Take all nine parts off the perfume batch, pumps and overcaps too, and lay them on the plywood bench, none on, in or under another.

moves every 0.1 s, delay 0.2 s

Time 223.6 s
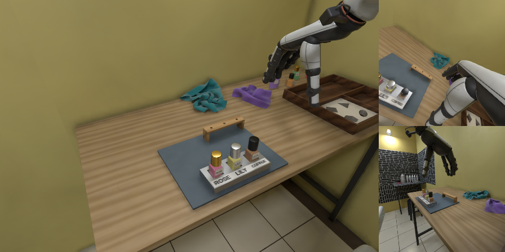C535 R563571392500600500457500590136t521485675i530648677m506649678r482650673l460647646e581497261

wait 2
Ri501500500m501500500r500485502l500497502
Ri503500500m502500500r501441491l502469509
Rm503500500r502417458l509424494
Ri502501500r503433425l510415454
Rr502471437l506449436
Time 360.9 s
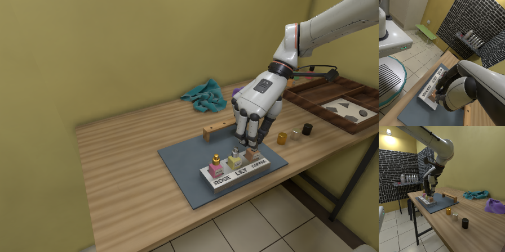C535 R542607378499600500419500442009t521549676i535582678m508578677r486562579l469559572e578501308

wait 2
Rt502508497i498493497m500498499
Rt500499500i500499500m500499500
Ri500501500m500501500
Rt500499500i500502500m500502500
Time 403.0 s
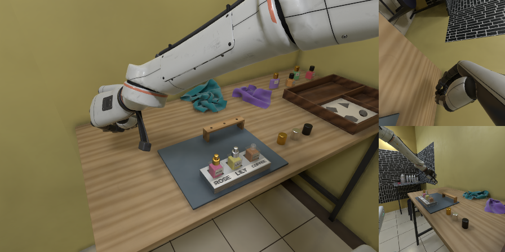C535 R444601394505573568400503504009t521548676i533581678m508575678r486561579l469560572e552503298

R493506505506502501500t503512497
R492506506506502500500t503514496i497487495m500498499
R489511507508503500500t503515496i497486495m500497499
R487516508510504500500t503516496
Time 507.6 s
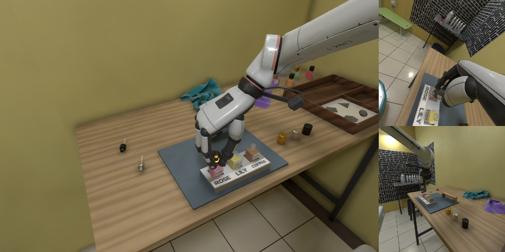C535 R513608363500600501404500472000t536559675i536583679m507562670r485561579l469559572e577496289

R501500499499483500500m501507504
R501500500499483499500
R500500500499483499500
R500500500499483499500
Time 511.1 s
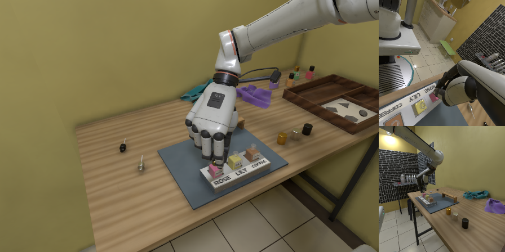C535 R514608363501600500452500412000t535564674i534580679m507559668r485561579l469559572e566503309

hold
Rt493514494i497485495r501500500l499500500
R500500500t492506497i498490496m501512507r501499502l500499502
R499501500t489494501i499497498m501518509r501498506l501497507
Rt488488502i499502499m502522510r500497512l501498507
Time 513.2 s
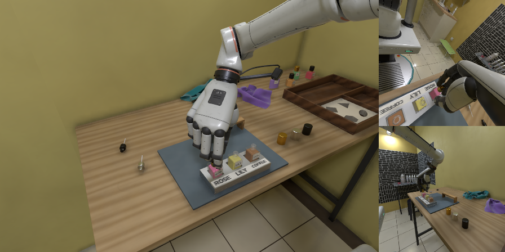C535 R514607365500600501452501412020t521543677i535596679m508574671r486557594l470555585e567503309

Ri495482494
Rm505556513
Rt500499500m505558513
R498502493
Ri495481494
Ri494480494
hold
Ri495479494m506558513
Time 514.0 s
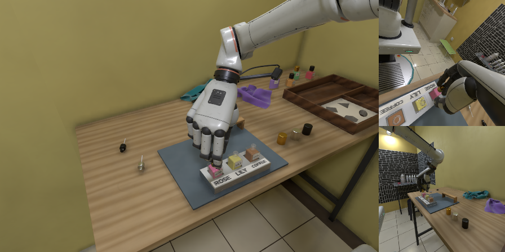C535 R514607364500600501452501412023t521540677i535596678m508574671r486557594l470555585e567503309

R497502493i495478493
Ri495477493
Ri495476493m506558513
Ri495475492
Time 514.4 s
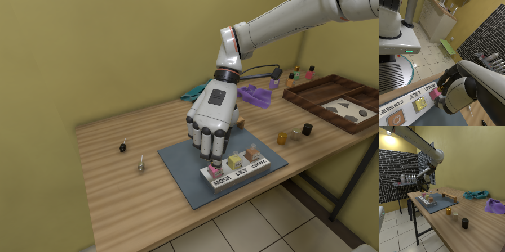C535 R514607364501600501452501412023t521540677i534597679m508573671r486557594l470555585e566503309

Ri495474492
hold
Ri495473491
hold
Ri495472491
Ri495471490
hold
Ri495470490
Ri495470489
Ri495469489
hold
Ri495468488
Rm505558513
Ri495468488
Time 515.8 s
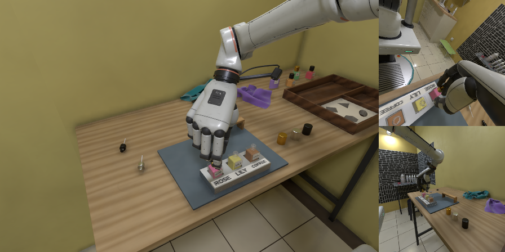C535 R514607364501600501452501412022t521541677i534596679m508573671r486557594l470555585e566503309

Ri494468488
Ri494468488
hold
Ri494467487
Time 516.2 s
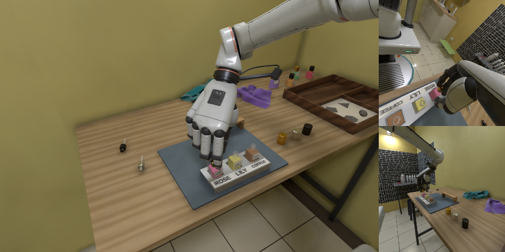C535 R514607364500600501452501412022t521540677i535595678m508573671r486557594l470555585e566503309

hold
Ri493467487
hold
Rm506558513
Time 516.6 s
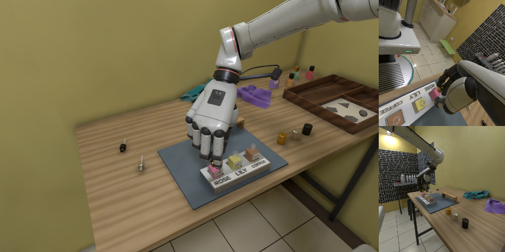C535 R514607364500600501452501412021t521540677i536594678m508573671r486557594l470555585e566503309

hold
hold
Ri494466486
Rm507558513
hold
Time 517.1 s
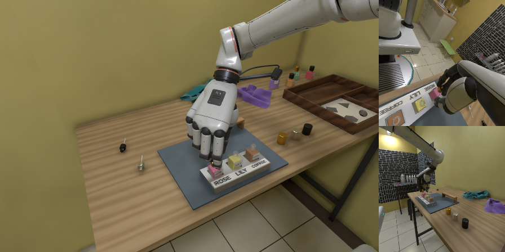C535 R514607364500600501452501412021t521540677i535594678m508573670r486557594l470555585e566503309

Ri493466486
hold
Ri493465486
Rm508559513
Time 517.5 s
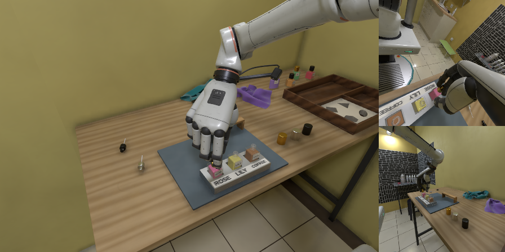C535 R514607364500600501452501412021t521540677i534594678m508572670r486557594l470555585e566503309

hold
hold
hold
hold
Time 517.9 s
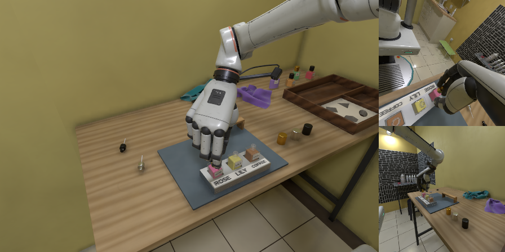C535 R514606364501600500452500412021t521540677i533594678m508572671r486557594l470555585e566503309

hold
Ri497470488
hold
Ri497471489
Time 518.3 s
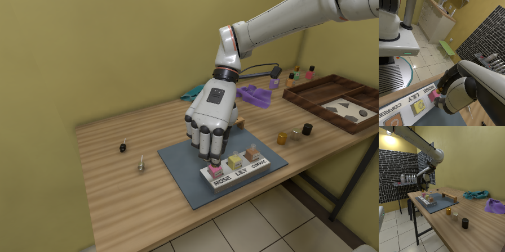C535 R513605363501600499452500412021t521540677i531590677m508575672r486557594l470555585e566503309

Ri496473489
Rm507553511
Ri495474490
Ri496475490m506553511
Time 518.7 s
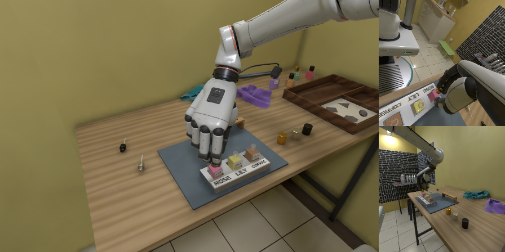C535 R513605363500600500452500412022t521540677i533589677m508578672r486557594l470555585e566503309

hold
Ri496476491
Ri495477491
hold
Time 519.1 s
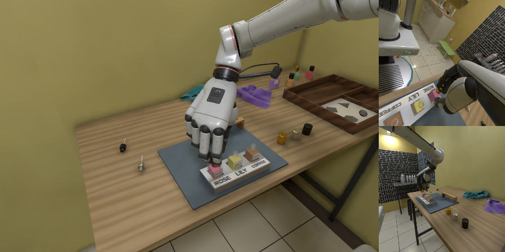C535 R513605363500600500452500412022t521540677i534589677m508580672r486557594l470555585e566503309

R501507497i495478492
R502506497
R502505498i495479492
R502504499
R503503499i495478492
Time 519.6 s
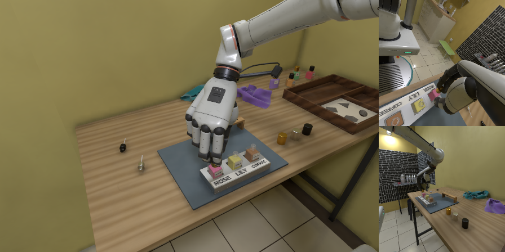C535 R514605364500600500452500412024t521541677i534591678m508582673r486557594l470555585e567503309

R503502499
R503501499m506546510
R503501500
R503500500
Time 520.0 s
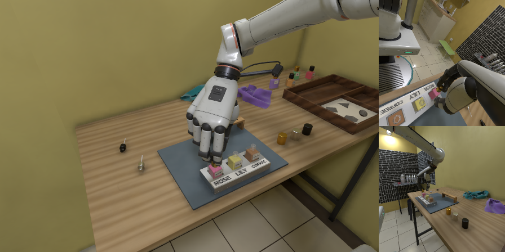C535 R514605365500600500452500412029t521540677i534595679m508587674r486557594l470555585e567503309

R502499500i495473490
R502497499
R502496499i494471489m507542508
R502495499
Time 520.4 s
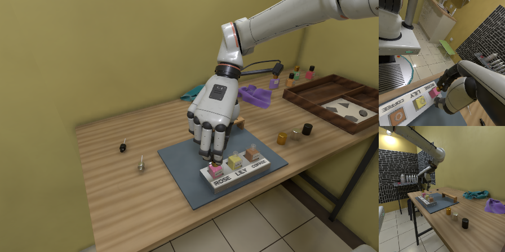C535 R515604366500600501452501412031t521540677i535596679m508590675r486557594l470555585e567503309

R501495499i494470488
R501494498i494469488m508539508
R501495499i494470488m508535506
R501497500i502512506m496477497
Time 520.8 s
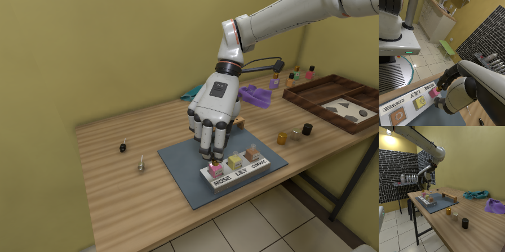C535 R515602366500600500452500412036t521540677i530578673m512616683r486557594l470555585e567503309

R501498500i504523510m493466495
Ri505522508m495471495
hold
Ri501504501
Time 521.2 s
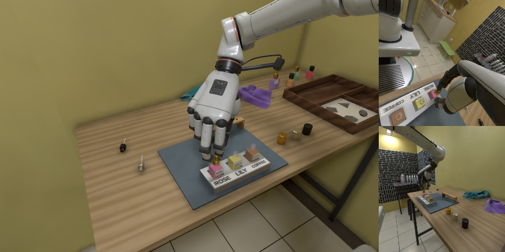C535 R515601366501600500452500412031t521540677i532586676m510601680r486557594l470555585e567503309

hold
hold
R500500498500504500500
R500500496500508500500
R499500495500512501500
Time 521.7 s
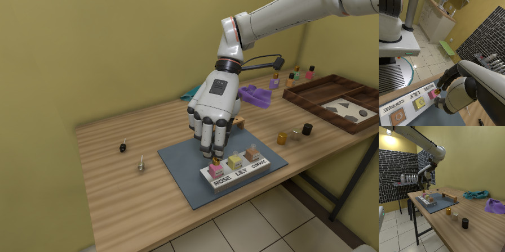C535 R515601366501600500452500412031t521540677i533593678m509594678r486557594l470555585e567503309

R499499495501515501500
R499500495501517500500
R499499495500518500500
R499499495500518501500
